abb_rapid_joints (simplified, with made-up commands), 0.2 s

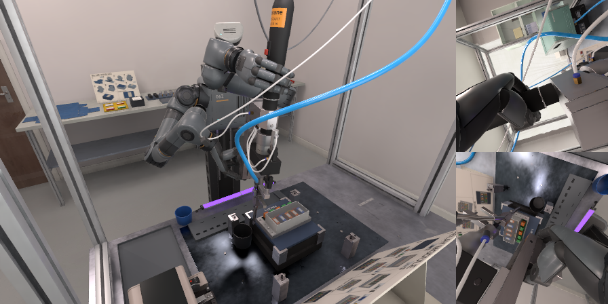R joints 26 37 -5 123 81 -95 152, 543 -90 294, 18 97 -14, 0 -15 -99, 61, tips 16 14 123, 28 92 124, 6 91 125, -14 43 56. L joints 97 4 -49 60 -2 -100 -1, 669 -53 567, 46 82 -33, -89 44 -14, 5, tips 18 -29 122, 24 -54 125, 6 -47 121, -13 -48 120. Torso joints 673. Base. Camera 1160 -344 692, -85 25 -47, 30 95 -3
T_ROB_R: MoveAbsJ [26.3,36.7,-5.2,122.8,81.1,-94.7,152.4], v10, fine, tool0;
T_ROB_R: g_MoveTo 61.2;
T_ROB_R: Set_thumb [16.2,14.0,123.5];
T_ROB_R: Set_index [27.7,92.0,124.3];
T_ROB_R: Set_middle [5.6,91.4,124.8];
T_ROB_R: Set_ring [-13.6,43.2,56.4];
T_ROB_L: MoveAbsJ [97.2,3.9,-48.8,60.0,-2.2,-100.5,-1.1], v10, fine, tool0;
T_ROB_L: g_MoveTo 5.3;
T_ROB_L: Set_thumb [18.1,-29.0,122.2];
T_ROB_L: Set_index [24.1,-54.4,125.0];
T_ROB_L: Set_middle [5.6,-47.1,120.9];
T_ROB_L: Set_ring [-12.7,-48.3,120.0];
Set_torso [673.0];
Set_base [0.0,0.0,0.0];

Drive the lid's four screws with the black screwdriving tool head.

T_ROB_R: MoveAbsJ [24.8,35.1,-4.2,123.7,82.6,-93.1,152.4], v50, fine, tool0;
T_ROB_R: g_MoveTo 46.2;
T_ROB_R: Set_thumb [19.0,39.4,118.5];
T_ROB_R: Set_index [25.6,72.2,124.4];
T_ROB_R: Set_middle [5.6,70.8,121.8];
T_ROB_R: Set_ring [-13.5,43.2,56.8];
T_ROB_L: MoveAbsJ [99.2,2.1,-50.1,57.2,-1.7,-100.7,-3.3], v80, fine, tool0;
T_ROB_L: g_MoveTo 0.0;
T_ROB_L: Set_thumb [20.1,-55.3,113.5];
T_ROB_L: Set_index [22.2,-36.0,117.0];
T_ROB_L: Set_middle [5.6,-47.0,121.0];
T_ROB_L: Set_ring [-12.7,-44.9,118.8];
Set_torso [674.2];
